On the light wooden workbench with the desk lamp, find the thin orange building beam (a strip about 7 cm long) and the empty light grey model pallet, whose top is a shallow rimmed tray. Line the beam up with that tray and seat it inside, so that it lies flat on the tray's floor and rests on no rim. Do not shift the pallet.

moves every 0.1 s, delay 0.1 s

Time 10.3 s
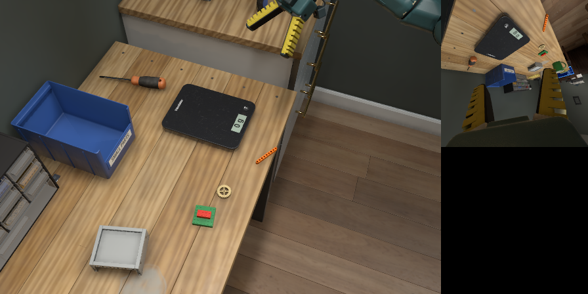C556 R527663435441566454562502422092e619631412

hold
R500500500508491507500
R500500500522476517500
R500500500530467523500
R500500500532464524500
R500500500532464524500
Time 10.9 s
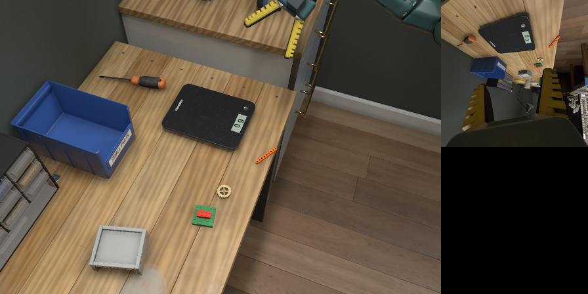C556 R527663435440566455580548464092e619632412

R500499500532464524500
R500500500532464524500
R500500500532464525500
R500500500532464525500
R500500500532465525500
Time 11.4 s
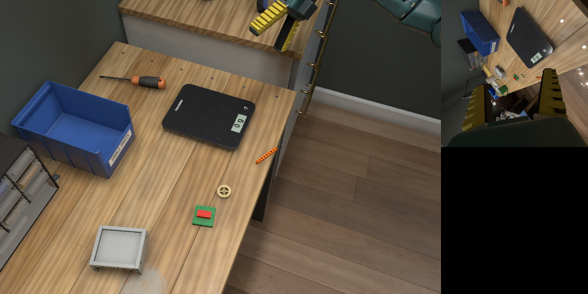C556 R527663435440566455543574551092e619633412

R500500500532465524500
R500500500532464524489
R500500495525471518500
R500501487514484508479
R501501477509491501500
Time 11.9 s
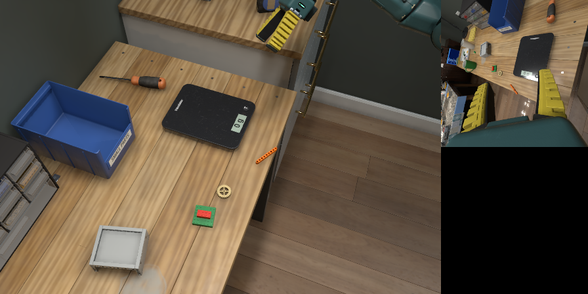C556 R526663432442568455481543588073e620634413

R501501469509490499486
R501501464510489500500
R501500463510488501484
R502500463510488502500
R500500463511488503484
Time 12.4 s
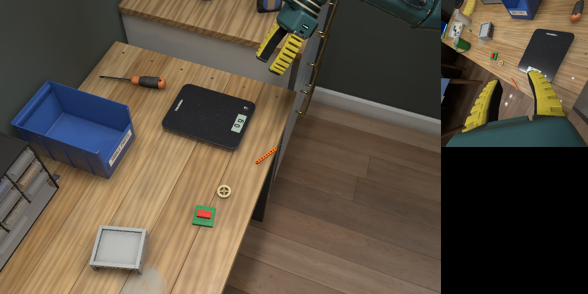C556 R527664415450575457464528589049e627632419

R501501463511488503500
R500501463510488504484
R501501463509488504500
R501500464508489504500
R500500471507491504500
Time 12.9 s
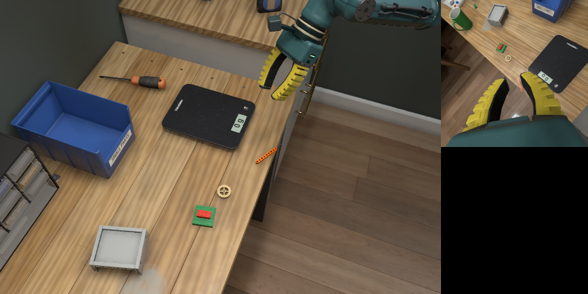C556 R527664393454580462442505582027e625632433

R500501481505493503500
R501500490502496502500
hold
hold
hold
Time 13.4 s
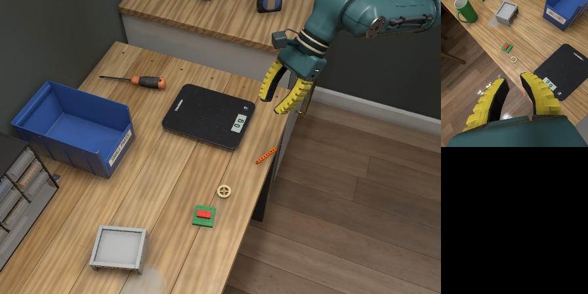C556 R527664388454581463437500578027e623633435

R500501500
R500503500e499505499
R500508500e499510499
R499514500e499515499
R499519500e499519499
R500523500e500523500
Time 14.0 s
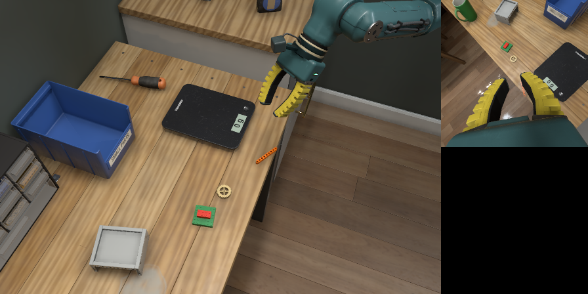C556 R527668388454581463437500578027e622637435

R501527500e501523501
R500527500e501522501
R500524500e500522500
R500523500e500522500
R500522500e500522500
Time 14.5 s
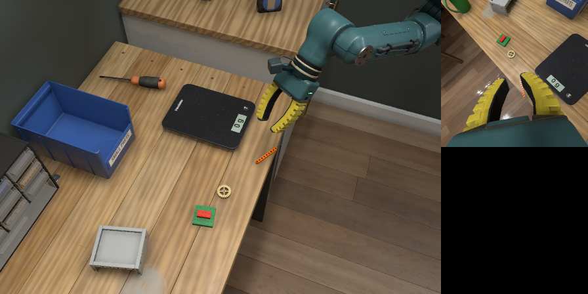C556 R527682388454581463437500578027e623649435

R501522500e500522500
R500521500e500522500
R500521500e500522500
R500522500e500522500
R500521500e500522500
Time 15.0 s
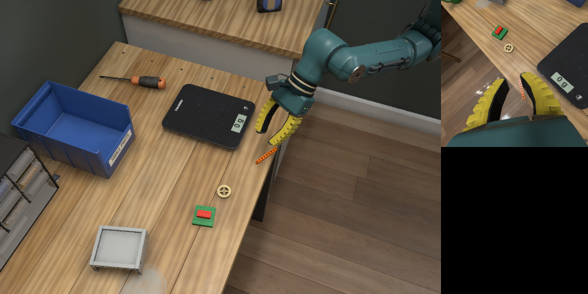C556 R527695388454581463437500578027e623664435

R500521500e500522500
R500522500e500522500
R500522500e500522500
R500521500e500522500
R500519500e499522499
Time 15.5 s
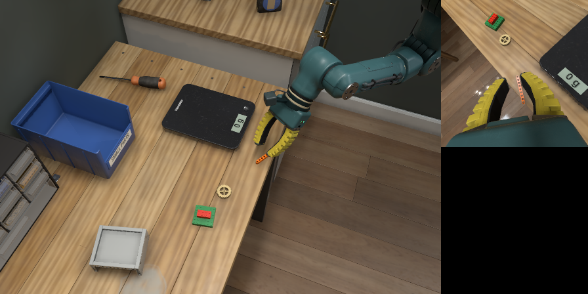C556 R527706388454581463437500578027e623673435

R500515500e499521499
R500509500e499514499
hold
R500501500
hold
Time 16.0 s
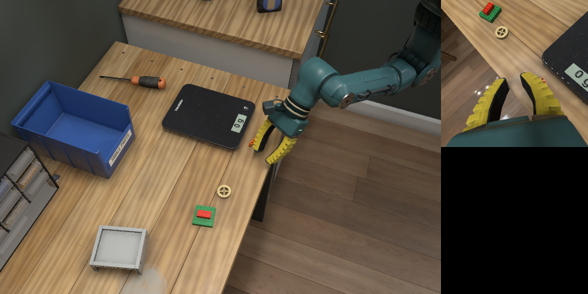C556 R527712388454581463437500578027e622682435

hold
hold
R500496504500499500492
R500492509500497500500
R500489519500495500500
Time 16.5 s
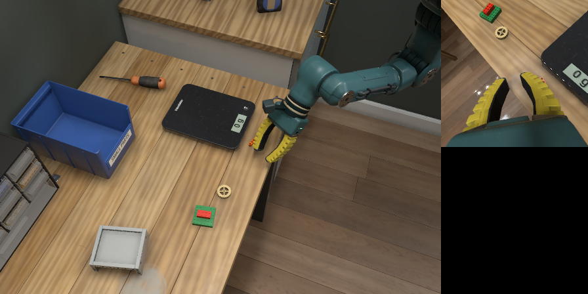C556 R527711389454581462436500577025e623682435

R499488528500494500500
R499492534500493500500
R498498534500492499500
R497508526501493499500
R496514516501495500500
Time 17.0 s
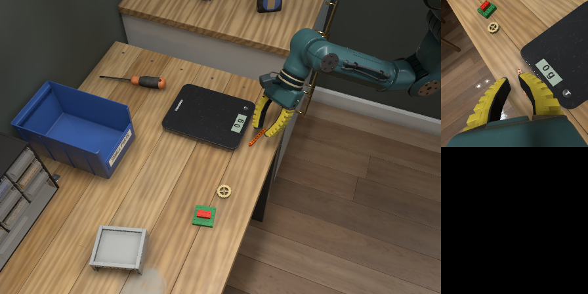C556 R527708405460581456427500568020e623682426

R498514507501497500500
R498510502500498500500
hold
hold
R500500500
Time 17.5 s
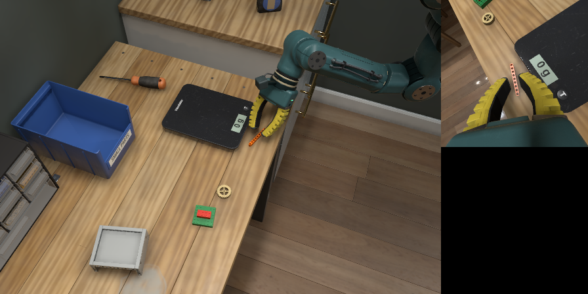C556 R526713407462581455424500564020e621683423

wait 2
R499505498
R498508496501501500500
R498508497
R498506499
R499504500
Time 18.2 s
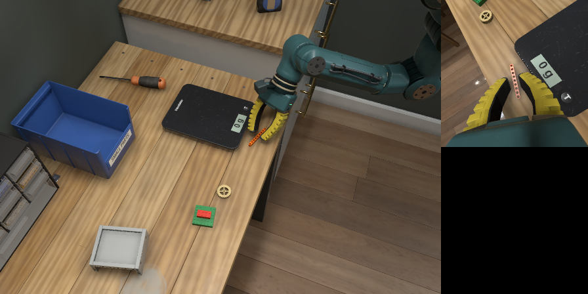C556 R525716406462581456424500565020e621683424

hold
hold
R501500500500500500496
R500501500
R500501500
